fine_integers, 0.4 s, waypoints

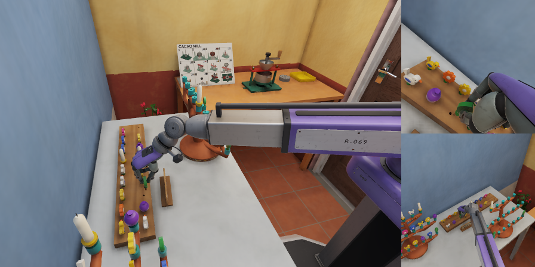R 755 -242 901, 4 0 -100, 100 8 4, 0, tips 15 40 121, 16 60 122, 7 33 75, -8 28 65, -17 31 56. Base. Camera 683 267 1468, -17 -78 -60, -98 18 4
75513,-24237,90075,21149,22855,416,0,1523,4021,12139,1606,5999,12179,704,3271,7451,-805,2828,6526,-1674,3086,5629,0,0,0

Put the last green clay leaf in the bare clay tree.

69647,-25602,96970,21159,22857,416,0,1691,5485,11515,1827,4562,11799,687,3206,7036,-800,2930,6252,-1609,3046,5705,-7,26,1
